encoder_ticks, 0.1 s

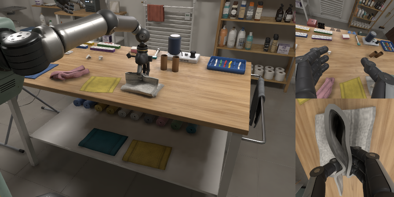R joints 99 15 -143 35 -72 47 110, 677 -345 903, -11 -1 -99, 99 2 -11, 5, tips 0 -9 143, 23 9 146, 0 14 147, -23 6 145. L joints 138 24 -124 97 -42 -8 -105, 737 77 1246, 81 -20 -55, -10 -97 20, 76, tips 0 48 145, 23 -46 147, 0 -46 147, -23 -46 147. Torso joints 718. Camera -398 -818 1466, 80 32 -51, 37 -93 -1
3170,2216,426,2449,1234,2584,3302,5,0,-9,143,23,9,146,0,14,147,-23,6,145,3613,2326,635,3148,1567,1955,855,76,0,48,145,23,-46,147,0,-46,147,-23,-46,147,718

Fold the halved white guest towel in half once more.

3155,2211,435,2419,1257,2572,3311,0,0,-4,142,23,6,145,0,6,145,-23,6,145,3613,2326,635,3148,1566,1955,855,76,0,48,145,23,-45,147,0,-45,147,-23,-45,147,718
